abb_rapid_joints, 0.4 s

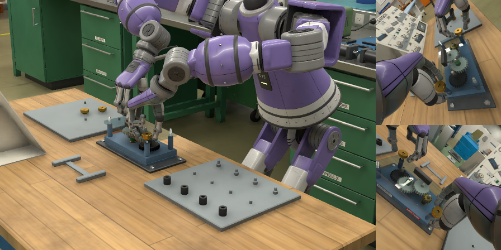R joints 144 39 -124 128 55 -61 92, 475 -86 92, 0 -2 -100, 99 16 0, 32, tips 15 23 124, 23 70 125, 7 71 125, -10 41 63. L joints 126 43 -104 91 113 -48 -31, 551 91 92, 0 1 -100, -33 94 1, 32, tips 15 -24 124, 24 -70 125, 6 -71 125, -10 -40 64. Torso joints 405. Base. Camera 1408 1311 662, -59 -73 -34, -78 63 1
T_ROB_R: MoveAbsJ [144.4,39.1,-123.7,128.4,55.4,-60.6,91.5], vmax, fine, tool0;
T_ROB_R: g_MoveTo 32.2;
T_ROB_R: Set_thumb [15.0,23.3,124.2];
T_ROB_R: Set_index [23.3,70.0,125.5];
T_ROB_R: Set_middle [6.6,71.1,124.9];
T_ROB_R: Set_ring [-9.8,41.1,63.4];
T_ROB_L: MoveAbsJ [125.5,42.6,-104.1,91.3,113.3,-48.1,-31.4], vmax, fine, tool0;
T_ROB_L: g_MoveTo 31.6;
T_ROB_L: Set_thumb [15.4,-23.6,123.8];
T_ROB_L: Set_index [24.1,-69.8,125.1];
T_ROB_L: Set_middle [6.4,-70.6,124.8];
T_ROB_L: Set_ring [-10.4,-40.5,64.4];
Set_torso [405.3];
Set_base [0.0,0.0,0.0];

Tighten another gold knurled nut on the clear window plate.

T_ROB_R: MoveAbsJ [149.5,44.9,-131.1,123.0,71.0,-33.4,45.9], vmax, fine, tool0;
T_ROB_R: g_MoveTo 32.5;
T_ROB_R: Set_thumb [15.2,23.1,124.2];
T_ROB_R: Set_index [23.3,70.1,125.5];
T_ROB_R: Set_middle [6.5,71.7,124.7];
T_ROB_R: Set_ring [-9.9,39.8,65.6];
T_ROB_L: MoveAbsJ [135.9,43.4,-115.9,106.3,79.4,-39.9,30.9], vmax, fine, tool0;
T_ROB_L: g_MoveTo 31.7;
T_ROB_L: Set_thumb [15.4,-23.6,124.8];
T_ROB_L: Set_index [24.0,-69.6,125.0];
T_ROB_L: Set_middle [6.4,-70.6,124.6];
T_ROB_L: Set_ring [-10.5,-40.2,64.8];
Set_torso [402.3];
